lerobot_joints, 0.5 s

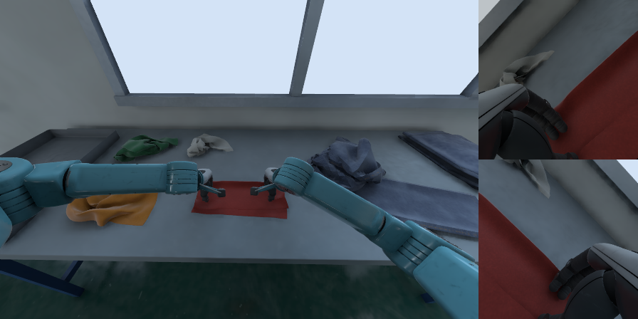R joints 61 27 -57 111 23 -92 60, 554 -106 17, 2 0 -100, 100 0 2, 31, tips 15 23 124, 21 68 125, 4 69 125. L joints 95 35 -99 112 40 -75 87, 550 111 16, 2 0 -100, -100 1 -2, 29, tips 15 -25 124, 21 -69 125, 4 -69 125. Torso joints 204. Base. Head 0 40. Camera 197 0 467, 77 0 -64, 0 -100 0
{"right_j1.pos": 61.2, "right_j2.pos": 27.2, "right_j3.pos": -57.5, "right_j4.pos": 110.8, "right_j5.pos": 23.0, "right_j6.pos": -92.5, "right_j7.pos": 59.8, "right_grip.pos": 32, "right_thumb_x.pos": 15.0, "right_thumb_y.pos": 22.6, "right_thumb_z.pos": 123.9, "right_index_x.pos": 21.2, "right_index_y.pos": 68.4, "right_index_z.pos": 125.2, "right_middle_x.pos": 4.1, "right_middle_y.pos": 68.5, "right_middle_z.pos": 125.2, "left_j1.pos": 95.1, "left_j2.pos": 34.8, "left_j3.pos": -98.9, "left_j4.pos": 112.1, "left_j5.pos": 40.1, "left_j6.pos": -75.1, "left_j7.pos": 87.0, "left_grip.pos": 30, "left_thumb_x.pos": 15.0, "left_thumb_y.pos": -24.5, "left_thumb_z.pos": 123.7, "left_index_x.pos": 21.0, "left_index_y.pos": -68.6, "left_index_z.pos": 125.5, "left_middle_x.pos": 4.2, "left_middle_y.pos": -68.9, "left_middle_z.pos": 125.2, "t1.pos": 204.5, "forward.pos": 0.0, "left.pos": 0.0, "turn_left.pos": 0.0, "pan.pos": 0.0, "tilt.pos": 40.0}

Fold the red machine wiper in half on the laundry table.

{"right_j1.pos": 60.5, "right_j2.pos": 27.6, "right_j3.pos": -57.6, "right_j4.pos": 112.6, "right_j5.pos": 22.6, "right_j6.pos": -93.5, "right_j7.pos": 60.5, "right_grip.pos": 64, "right_thumb_x.pos": 15.9, "right_thumb_y.pos": 4.7, "right_thumb_z.pos": 122.8, "right_index_x.pos": 21.2, "right_index_y.pos": 80.4, "right_index_z.pos": 125.2, "right_middle_x.pos": 4.1, "right_middle_y.pos": 80.5, "right_middle_z.pos": 125.2, "left_j1.pos": 94.6, "left_j2.pos": 35.4, "left_j3.pos": -99.1, "left_j4.pos": 114.1, "left_j5.pos": 39.4, "left_j6.pos": -76.1, "left_j7.pos": 88.0, "left_grip.pos": 66, "left_thumb_x.pos": 16.3, "left_thumb_y.pos": -2.2, "left_thumb_z.pos": 123.3, "left_index_x.pos": 21.0, "left_index_y.pos": -80.3, "left_index_z.pos": 125.5, "left_middle_x.pos": 4.1, "left_middle_y.pos": -80.7, "left_middle_z.pos": 125.1, "t1.pos": 204.2, "forward.pos": 0.1, "left.pos": 0.0, "turn_left.pos": 0.0, "pan.pos": 0.0, "tilt.pos": 40.0}
